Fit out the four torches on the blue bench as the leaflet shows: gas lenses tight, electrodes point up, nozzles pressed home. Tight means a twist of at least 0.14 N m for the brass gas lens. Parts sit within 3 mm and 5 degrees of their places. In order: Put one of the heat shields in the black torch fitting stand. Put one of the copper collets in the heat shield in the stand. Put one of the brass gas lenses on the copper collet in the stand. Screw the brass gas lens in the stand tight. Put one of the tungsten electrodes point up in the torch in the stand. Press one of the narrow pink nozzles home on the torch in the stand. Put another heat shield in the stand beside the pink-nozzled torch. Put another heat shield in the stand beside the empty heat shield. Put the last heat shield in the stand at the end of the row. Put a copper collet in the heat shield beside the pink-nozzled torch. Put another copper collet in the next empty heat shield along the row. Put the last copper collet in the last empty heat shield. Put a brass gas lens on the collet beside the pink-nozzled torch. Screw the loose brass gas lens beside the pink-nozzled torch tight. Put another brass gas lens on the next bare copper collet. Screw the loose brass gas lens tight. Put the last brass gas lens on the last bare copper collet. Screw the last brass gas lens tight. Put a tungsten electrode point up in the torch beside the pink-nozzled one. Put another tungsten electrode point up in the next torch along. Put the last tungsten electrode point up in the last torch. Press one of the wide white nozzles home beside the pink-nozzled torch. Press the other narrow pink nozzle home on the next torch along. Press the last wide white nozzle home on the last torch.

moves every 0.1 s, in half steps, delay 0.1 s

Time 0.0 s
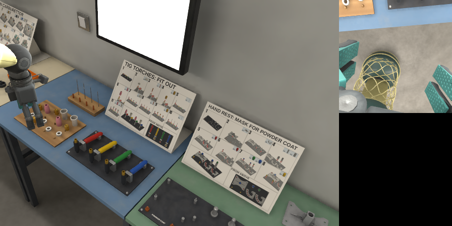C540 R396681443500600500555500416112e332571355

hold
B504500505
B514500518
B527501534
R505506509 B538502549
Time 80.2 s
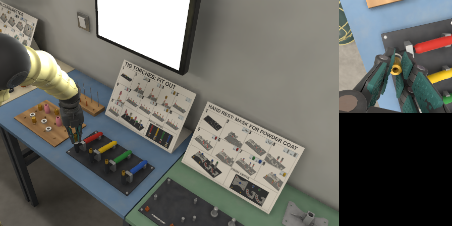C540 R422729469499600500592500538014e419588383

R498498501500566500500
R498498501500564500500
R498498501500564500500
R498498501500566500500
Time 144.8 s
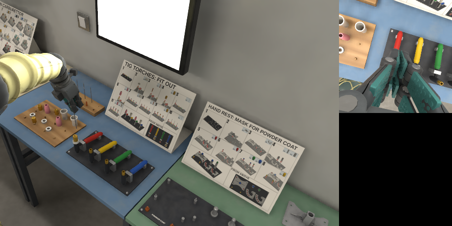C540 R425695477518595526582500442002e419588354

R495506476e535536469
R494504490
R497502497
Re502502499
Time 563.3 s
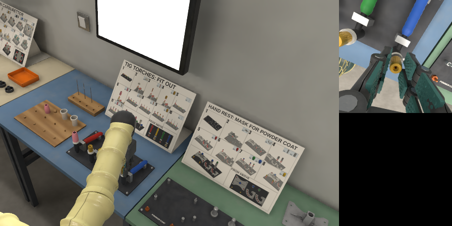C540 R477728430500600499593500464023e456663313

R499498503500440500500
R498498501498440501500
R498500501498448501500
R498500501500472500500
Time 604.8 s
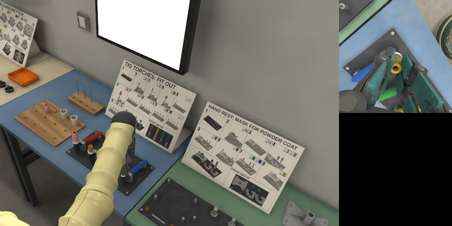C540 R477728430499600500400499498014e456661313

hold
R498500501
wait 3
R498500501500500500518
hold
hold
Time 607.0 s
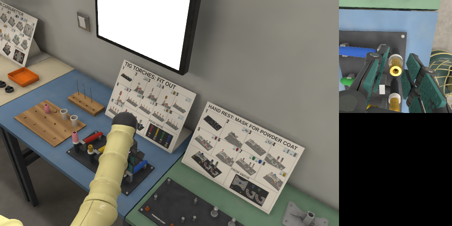C540 R478729430499600499430499429032e458670312

R495496504500398500500
R499498503501396502500
R500500500503398501500
R501500497503400501500e500520496
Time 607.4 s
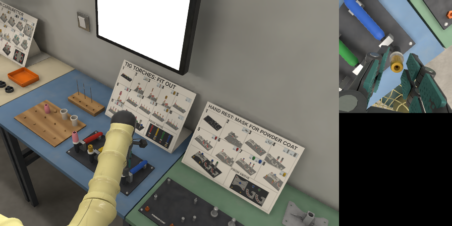C540 R477728431499600499500499400032e458671313

R503502497500398500500
R500500500500398500500
R497496503500410500500
R494498502500450500500
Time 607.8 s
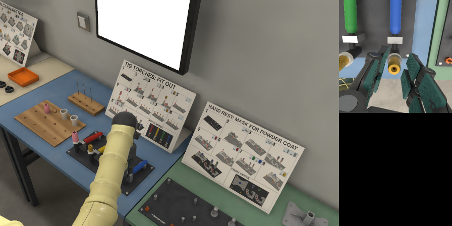C540 R478728430499600500570500428032e458673312

hold
hold
R502500499
hold
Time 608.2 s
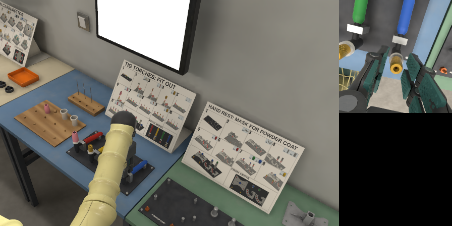C540 R477728430499600499579500438032e458673312

hold
hold
R498500501e502500499
Re502494499
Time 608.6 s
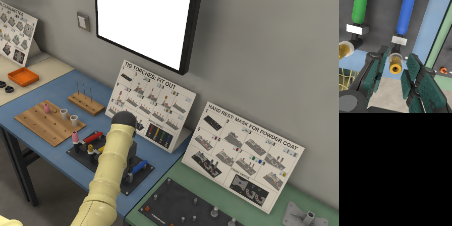C540 R477728431499600499579500438032e458673312

Re501484497
Re501478497
Re502474499
Re502472499
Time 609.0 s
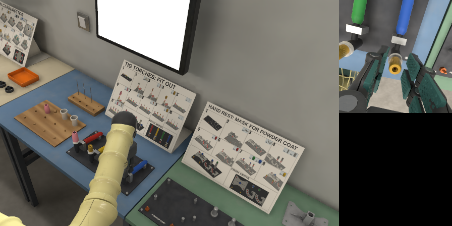C540 R477728431499600499578500438032e459670312

Re502472499
Re502472499
Re501478497
R498496501e500482500
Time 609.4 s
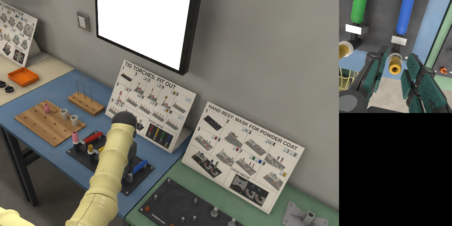C540 R477728430499600499579500438032e459664312

Re500488500
hold
hold
hold
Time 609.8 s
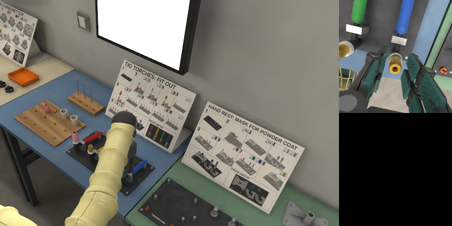C540 R477728430499600499578500438032e459661312

hold
R498498501502500499492
R498498501501500497500
hold
R498500501
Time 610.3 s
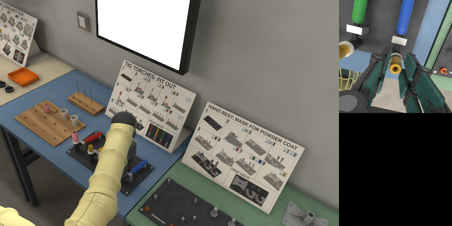C540 R477728430500600500578500438024e459662312

hold
hold
hold
hold
R498498501500500500476
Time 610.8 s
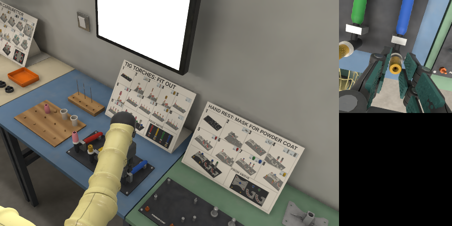C540 R477728430500600500578500438024e459661312

hold
hold
hold
hold
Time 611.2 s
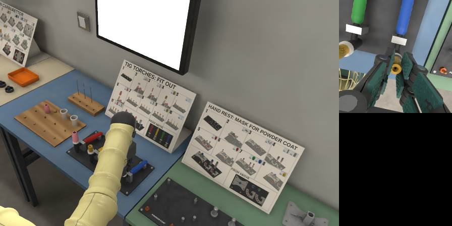C540 R477728430500600500578500438014e459661312

hold
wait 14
R498498501500506500500
R498498501500518500500
R498498501500528500500
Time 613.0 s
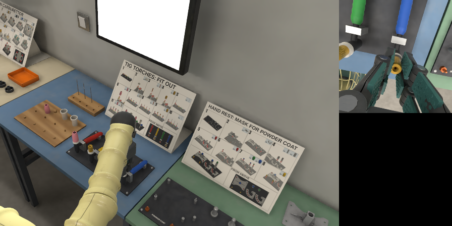C540 R477728430500600500576500435014e459662312

R498498501500532500500
R498498501500530500500
R498498501500530500500
R498498501500530500500
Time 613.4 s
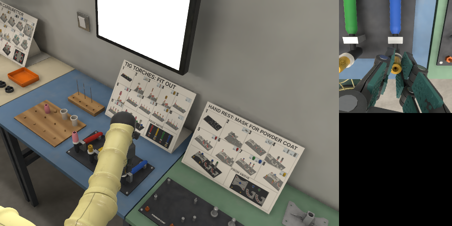C540 R477728430500600500559500420014e459661312

R498498501500530500500
R498498501500530500500
R498498501500530500500
R498498501500530500500
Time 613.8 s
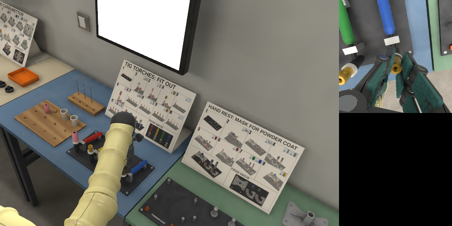C540 R477728430500600500539500408014e459661312

R498498501500530500500
R498498501500530500500
R498498501500532500500
R498498501500530500500
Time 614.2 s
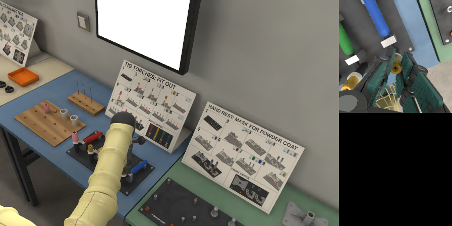C540 R477728430500600500517500401014e459660312

R498498501500530500500
R498498501500530500500
R498498501500530500500
R498498501500524500500
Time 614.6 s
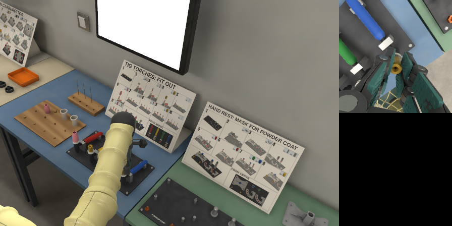C540 R477728430500600500494500400014e459660312

hold
hold
hold
R498498501500514500500
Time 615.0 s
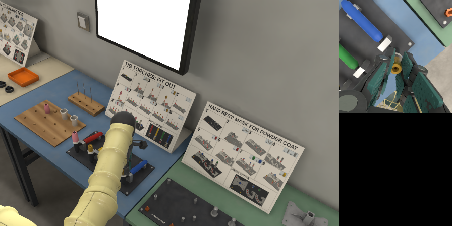C540 R477728430500600500486500401014e459660312

R498498501500538500500
R498498501500554500500
R498498501500560500500
R498498501500560500500
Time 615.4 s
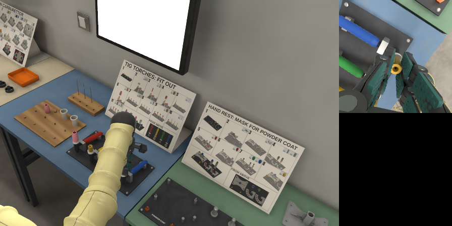C540 R477728430500600500456500410014e459659312

R498498501500560500500
R498498501500562500500e496476501
R498498501500560500500e494450507
R498498501500560500500e491432510
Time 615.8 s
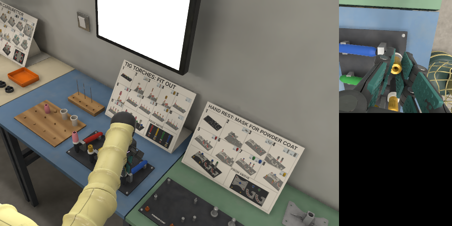C540 R477728430500600500420500439014e459657312

R498498501500546500500e489422515
R498498501500522500500e486416520
R498498501500506500500e485412527
Re483410532
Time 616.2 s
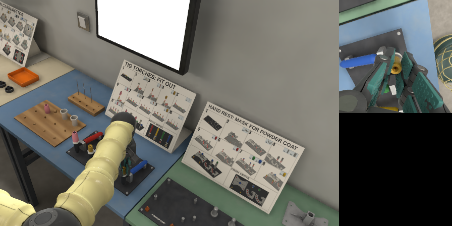C540 R477728430500600501407500463014e456641316

Re480410538
Re478412543
Re476414548
Re473416553
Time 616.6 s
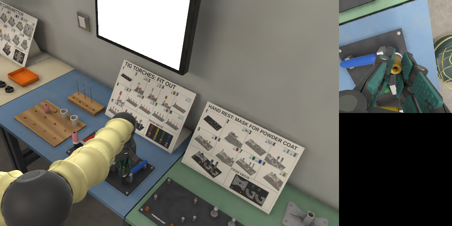C540 R477728430500600501407500463014e452622323

Re473420558
Re472424560
Re472436556
hold
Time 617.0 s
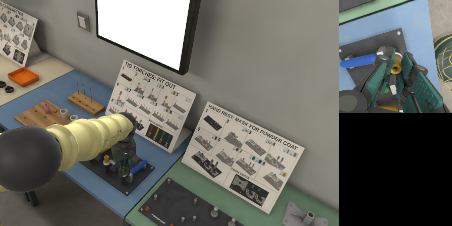C540 R477728430500600501407500463014e446605334

hold
R498498501
R500500500500500500514
R500500500500500500510
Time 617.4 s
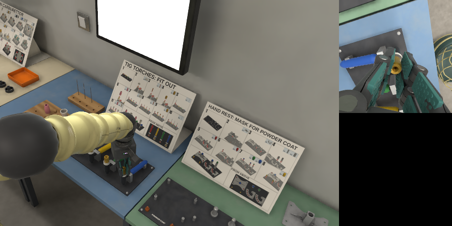C540 R477728430500600501407500463014e444601338

hold
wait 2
R498498501
hold
hold
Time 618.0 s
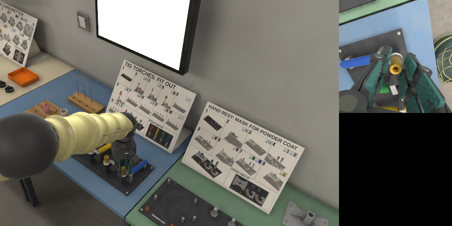C540 R477728430500600501407500463024e444601338

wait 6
R498500501500486500500
R498498501500462500500
R498498501500446500500
R498500501500440500500
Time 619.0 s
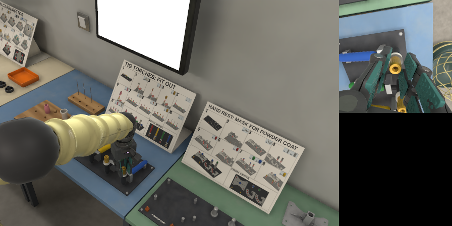C540 R477728430499600501416500446024e445602336

R498500501500438500500
R500500500500440500500
R500498500500440500500
R499498503500440500500
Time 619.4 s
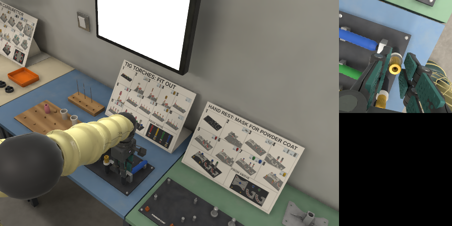C540 R477728430499600500449500414024e447607332

R497500503500438500500
R498500501500440500500
R497500499500440500500
R498498501500440500500
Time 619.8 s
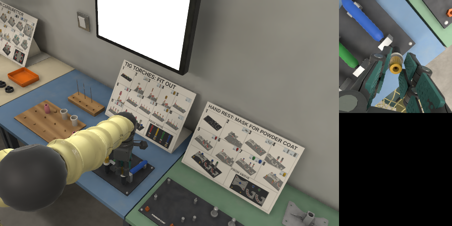C540 R477728430499600500493500400024e449612329

R498498501499440498500
R500500500499440498500
R498500501500440500500
R500498500500440500500
